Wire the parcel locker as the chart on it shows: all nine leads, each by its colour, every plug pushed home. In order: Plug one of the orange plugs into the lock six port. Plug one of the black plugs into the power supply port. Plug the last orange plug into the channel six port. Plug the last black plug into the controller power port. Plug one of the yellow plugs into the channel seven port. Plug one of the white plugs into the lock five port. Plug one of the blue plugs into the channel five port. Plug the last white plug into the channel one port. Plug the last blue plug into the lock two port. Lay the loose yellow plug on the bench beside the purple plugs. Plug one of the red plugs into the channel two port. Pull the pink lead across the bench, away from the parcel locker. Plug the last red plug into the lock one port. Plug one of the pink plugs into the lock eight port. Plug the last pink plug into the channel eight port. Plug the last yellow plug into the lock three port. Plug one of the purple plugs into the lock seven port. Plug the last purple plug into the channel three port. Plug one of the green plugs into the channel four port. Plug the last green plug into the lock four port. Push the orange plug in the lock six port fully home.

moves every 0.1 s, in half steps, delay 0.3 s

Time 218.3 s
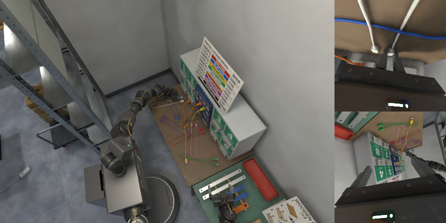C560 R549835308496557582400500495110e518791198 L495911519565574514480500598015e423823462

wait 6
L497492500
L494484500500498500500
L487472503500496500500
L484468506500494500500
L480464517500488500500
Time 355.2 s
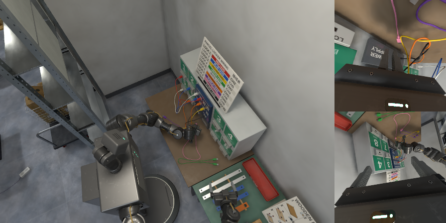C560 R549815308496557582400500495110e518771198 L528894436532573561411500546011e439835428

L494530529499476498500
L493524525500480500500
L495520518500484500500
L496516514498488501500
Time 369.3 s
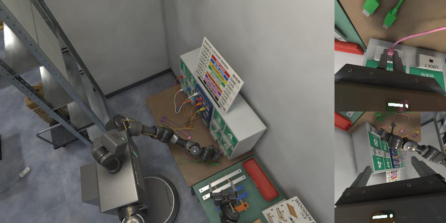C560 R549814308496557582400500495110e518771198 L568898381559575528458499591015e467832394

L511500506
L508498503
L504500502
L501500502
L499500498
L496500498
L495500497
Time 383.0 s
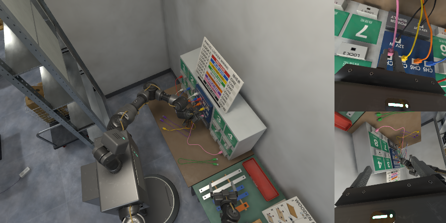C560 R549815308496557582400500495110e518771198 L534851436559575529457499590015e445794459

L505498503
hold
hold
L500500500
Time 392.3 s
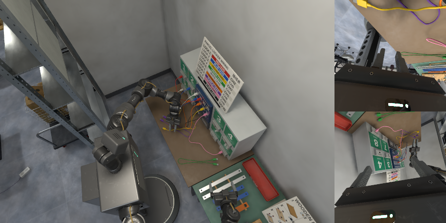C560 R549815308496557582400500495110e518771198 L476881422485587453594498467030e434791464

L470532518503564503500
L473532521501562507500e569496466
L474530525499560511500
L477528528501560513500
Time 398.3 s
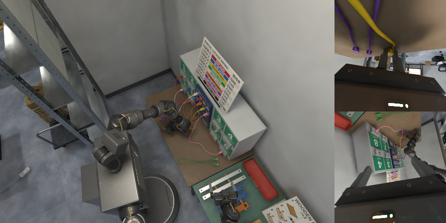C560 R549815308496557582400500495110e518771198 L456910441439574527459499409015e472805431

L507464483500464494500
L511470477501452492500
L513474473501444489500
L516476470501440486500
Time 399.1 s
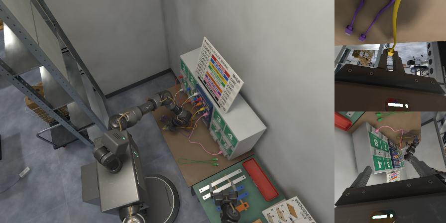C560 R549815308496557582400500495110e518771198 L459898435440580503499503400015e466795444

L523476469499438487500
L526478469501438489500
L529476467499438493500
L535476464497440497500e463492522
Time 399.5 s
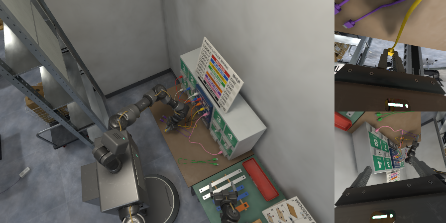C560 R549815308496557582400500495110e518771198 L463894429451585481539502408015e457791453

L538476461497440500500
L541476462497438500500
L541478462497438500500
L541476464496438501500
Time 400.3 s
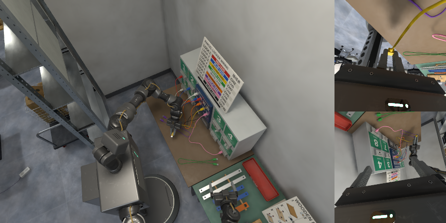C560 R549815308496557582400500495110e518771198 L476885416482587454592499461015e439789463

L545478466496438501500
L549474471496438498500e477502507
L552472478495440497500
L556468482493440492500
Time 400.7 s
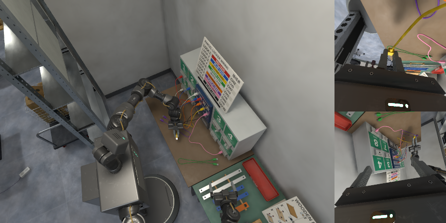C560 R549815308496557582400500495110e519771198 L486880408504586448600499507015e432791465

L558466487492440491500
L557466490494438490500
L559466491494438490500
L557468490492440491500
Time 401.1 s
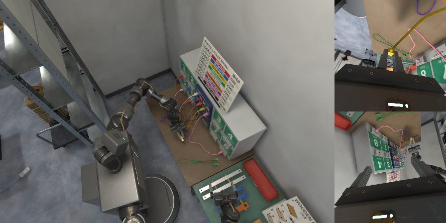C560 R549815308496557582400500495110e518772198 L496875403526584452589498546015e428791466

L559468491492440491500
L559470491494440490500
L557468490495440491500
L557466492495440491500e548522476
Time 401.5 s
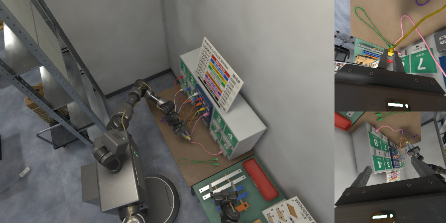C560 R549815308496557582400500495110e518772198 L505869402547580462567496574015e427794465

L557468495493440492500
L562472504495440494500
L566474514497440497500
L567474521500446500500
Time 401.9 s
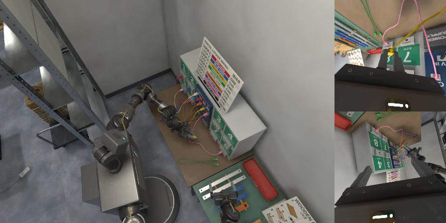C560 R549815308496557582400500495110e519772198 L518862400564575484527498596015e433799461

L565474526500452503500
L559478525500458503500e593488445
L549480523500464503500
L538484520501470502500
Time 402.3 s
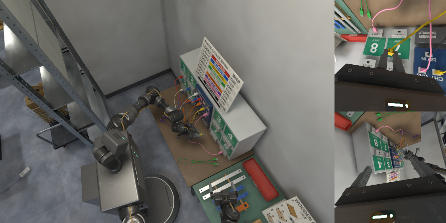C560 R549815308496557582400500495110e519772198 L530857402568573508489500599015e448801454

L530488516501478502500
L519494510501484502500
L511496506
L504498505500496503500
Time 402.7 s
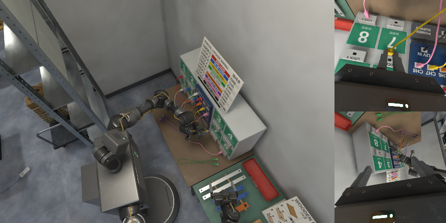C560 R549815308496557582400500495110e519771198 L540853406564573523465501594015e463799444

hold
hold
hold
hold
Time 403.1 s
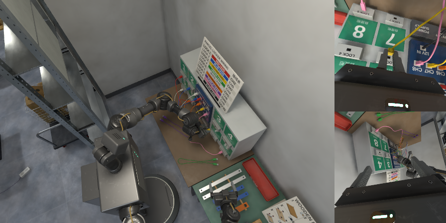C560 R549815308496557582400500495110e519771198 L543852408561574528458500591015e468799441

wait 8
L503498500
L505498503
L511496506500498497500
L515496511
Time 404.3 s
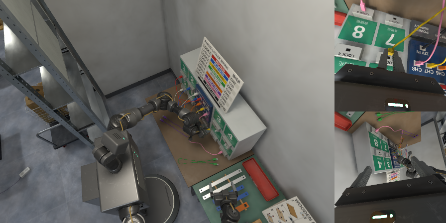C560 R549815308496557582400500495110e518771198 L543852408561574528458500591015e468799441

L519496513
L521496511
L518498508
L514498507
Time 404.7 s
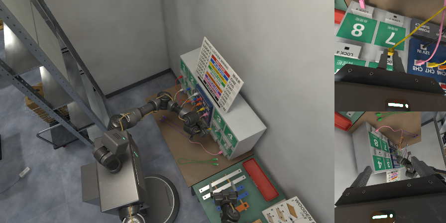C560 R549815308496557582400500495110e518771198 L545851409561574529457500590015e468799441

L510500505
L505498503
hold
L501498502
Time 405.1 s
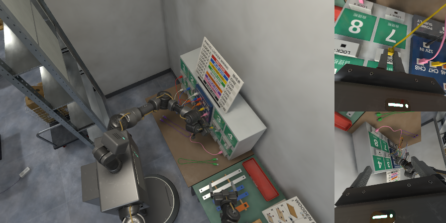C560 R549815308496557582400500495110e518771198 L549851411561573529457500590015e468798441

hold
L500500500
hold
hold
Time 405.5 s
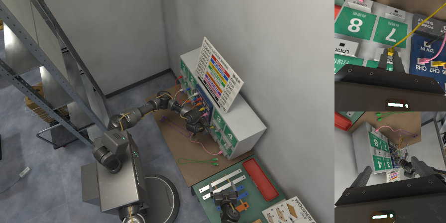C560 R549815308496557582400500495110e518771198 L549851411561573529457500590015e468798441

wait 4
L500500500
L503502500500498500500
L504502502
L507502502
L505500503
L505498503
L505500503
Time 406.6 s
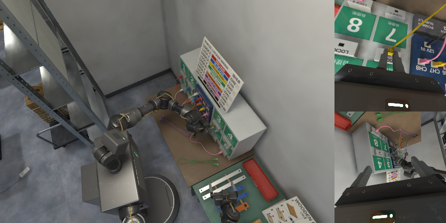C560 R549815308496557582400500495110e518771198 L550852412561573529456500590015e468798441

L508500503
L510500505
L511500504500500500500
L510498505
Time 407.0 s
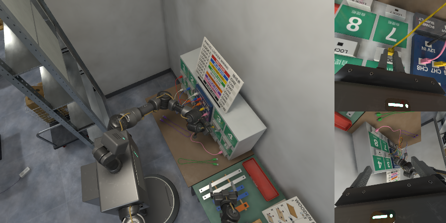C560 R549815308496557582400500495110e518771198 L551851412561574529456500590015e468797441

L510498505
L512498505
L514498507
L515500508
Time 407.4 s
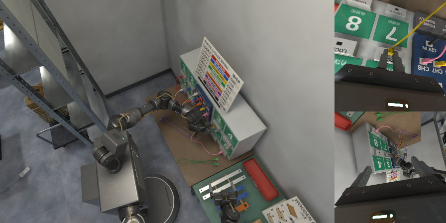C560 R549815308496557582400500495110e519771198 L552851412561574529457500590015e469797441

L518500508
L516500510
L515500508
hold
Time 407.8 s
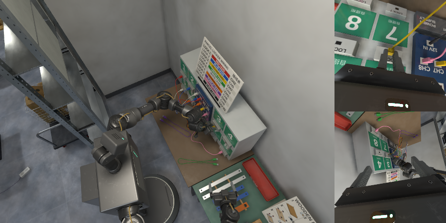C560 R549814308496557582400500495110e519771198 L553851413560574529457500590015e469797441

hold
hold
hold
hold
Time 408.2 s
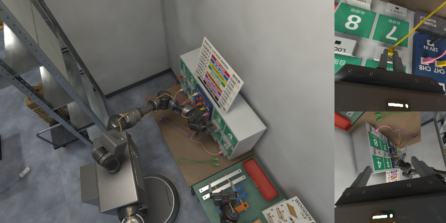C560 R548814308496557582400500495110e518771198 L553851413560575529457500590015e469797440

hold
hold
hold
hold
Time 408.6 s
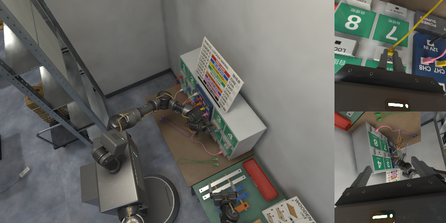C560 R548814308496557582400500495110e518771198 L553851413560575529457500590015e469797440

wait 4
L511500506
L510500505e498494504
L505500503
L501500502
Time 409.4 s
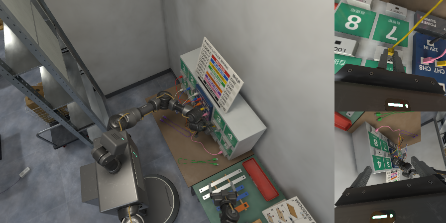C560 R548814308496557582400500495110e519771198 L553851413560575529457500590015e469797440

L497500500
L496500498
L493500498
hold
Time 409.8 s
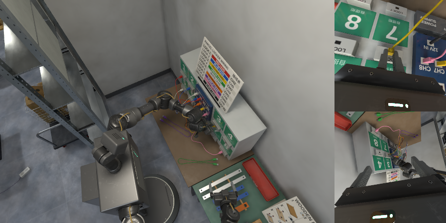C560 R549815308496557582400500495110e518771198 L553851413560574529456500590015e469796441

hold
hold
hold
hold
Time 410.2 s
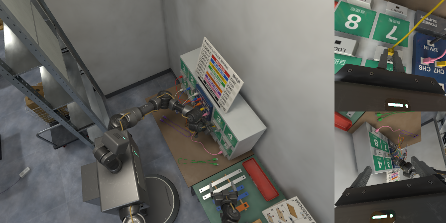C560 R550815308496557582400500495110e518771198 L553851413561573529456501590015e468797441

hold
hold
L493500498498500501515
L493500498498500501513
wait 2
L500500500501500502500
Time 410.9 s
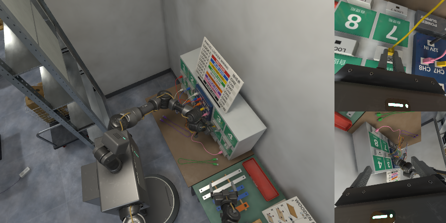C560 R550815308496557582400500495110e518771198 L553851413561573529457501590015e468797441

hold
hold
hold
hold
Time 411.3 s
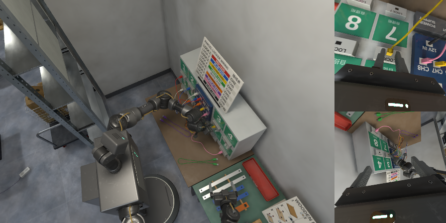C560 R549815308496557582400500495110e518771198 L552851413561574529457500590028e468797441

L492490497
L486482493
L474472488500504500500
L461470483500510500500e498480515
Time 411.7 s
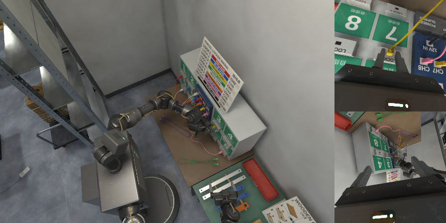C560 R549815308496557582400500495110e519771198 L552852413561574529457500590028e468797441

L442482479500524500500
L424500477501540502500
L409518478501554504500
L403528481501564504500
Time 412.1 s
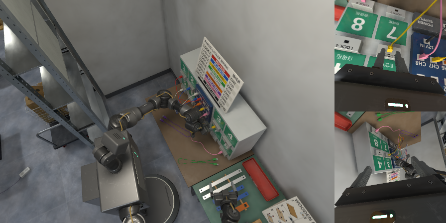C560 R549815308496557582400500495110e519771198 L547846410562574526461500592028e468795442

L409534490501570504500
L416534499502570506500e371490562
L423536506504570507500
L427536511504570507500
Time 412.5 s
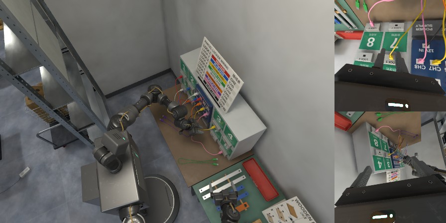C560 R549815308496557582400500495110e519772198 L532849406566575507490499599028e452796454

L425540515504570507500
L425538518504570507500
L424538519505570509500
L424536519505568509500
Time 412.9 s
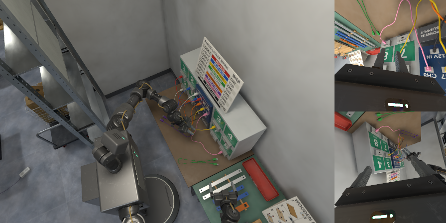C560 R549815308496557582400500495110e518771198 L517856407559578480535497594028e431794464

L425536518505568509500
L425538518505568509500
L431536521505568506500
L433536524505568503500
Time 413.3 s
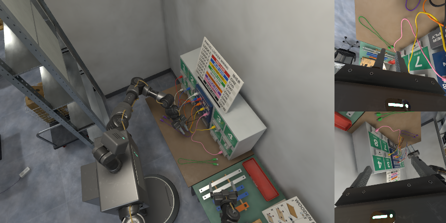C560 R549815308496557582400500495110e518771198 L502863410541582460573497568028e422790467

L440534529504568502500e527492498
L443534532504568502500
L445534532504568499500
L444534530504568499500
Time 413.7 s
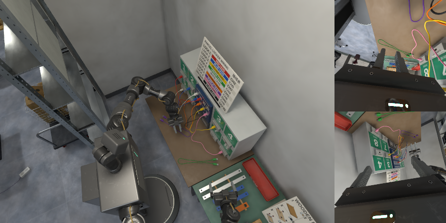C560 R549815308496557582400500495110e518771198 L487871415514585449597498523028e423788468

L443534532504568499500
L445532535504568499500
L447534536504570499500
L449534536504568499500e545496487
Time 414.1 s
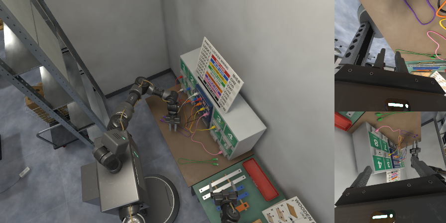C560 R549815308496557582400500495110e518771198 L476878421491586450598498478028e429788466

L448536538504570499500
L449534539504570499500e545488487
L455532540504568502500
L464530544504566505500e555494478
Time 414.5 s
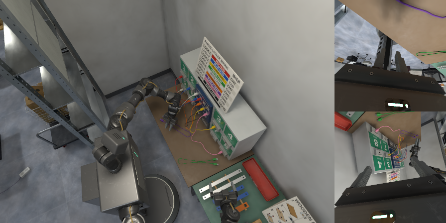C560 R549815308496557582400500495110e518771198 L466885428471587461578498437028e436789464

L471530546502568509500e570498468
L480530550501568513500
L484530551502568514500
L485530553503566516500
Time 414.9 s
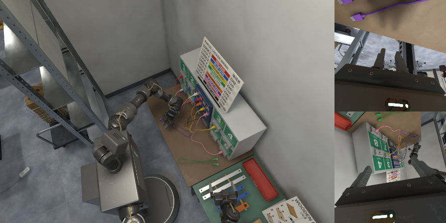C560 R549815308496557582400500495110e518771198 L457891436456587480542500409028e445787461

L485530553502566514500
L485530553502564514500
L487528549501560513500
L490524543502554511500
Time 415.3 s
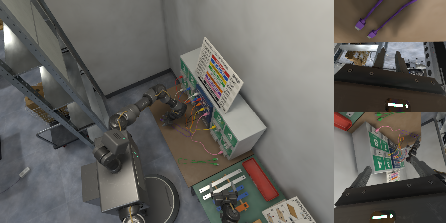C560 R549815308496557582400500495110e518771198 L454897446443582503498503400028e458790453

L493520538501546510500
L495516531502538509500
L497512524502530506500
L498510515501524504500e498514494
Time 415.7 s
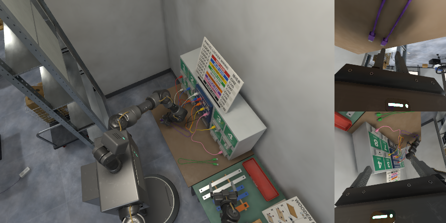C560 R549815308496557582400500495110e519771198 L452901455442578524464501407028e464795446

L498506510500516503500
L498504507
L500502503500504500500e494506502
hold
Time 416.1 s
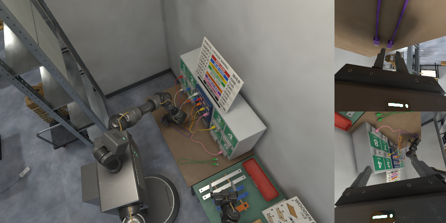C560 R549815308496557582400500495110e519771198 L452904460445575538443500418028e465798443

hold
hold
hold
hold
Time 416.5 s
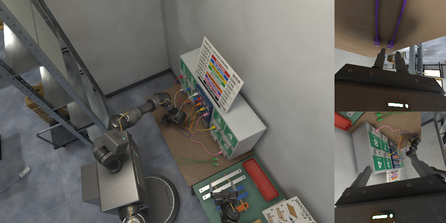C560 R549815308496557582400500495110e519771198 L451905460446575539441499419028e464799444

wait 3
L498504501
L500510503
L498518504
L498522504501500502500
L498522504
L501518502
L498514501
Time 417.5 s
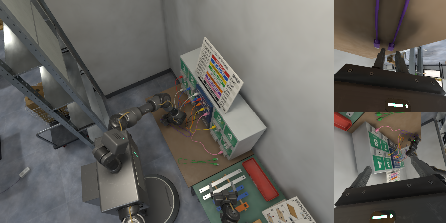C560 R549815308496557582400500495110e518771198 L451907461446575539441499419028e464800443

L498510501
hold
hold
hold
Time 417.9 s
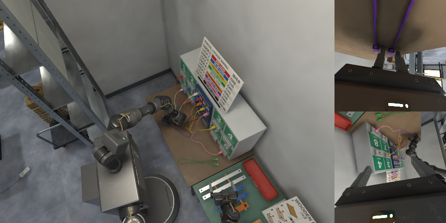C560 R549815308496557582400500495110e518771198 L451910461445574539441499419028e464804440

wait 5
L500500500500500500472
hold
hold
hold
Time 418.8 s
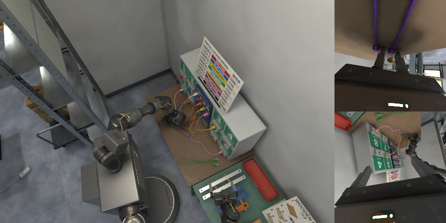C560 R549815308496557582400500495110e518771198 L451911461446574539441500419028e464805440

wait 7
L497492497
L496482493500498500500
L497472487500492497500
L496466477499482496500
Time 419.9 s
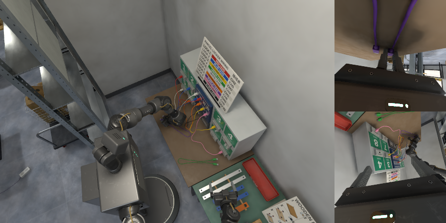C560 R549815308496557582400500495110e518771198 L451911461446574539441500419015e464805440

L498470459498468494500
L500476442498454491500
L503484428497442487500
L505488424497438487500
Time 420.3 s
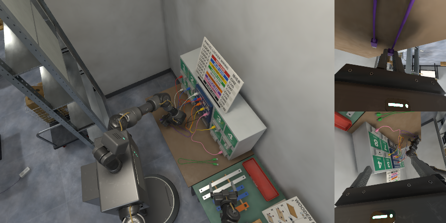C560 R549815308496557582400500495110e518771198 L451905458444575535447501415015e464801443

L507488420495434486500e474482528
L508488418495434486500
L512486420497434487500e468482530
L515490423496434490500
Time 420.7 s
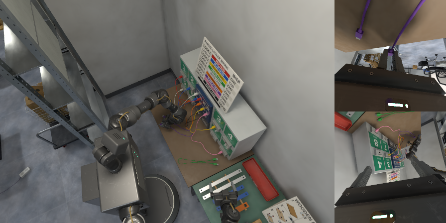C560 R549815308496557582400500495110e518771198 L451902446442580515477502403015e460797448

L519490428498434494500
L524492431499432498500
L527494434498432501500
L531494435497432500500
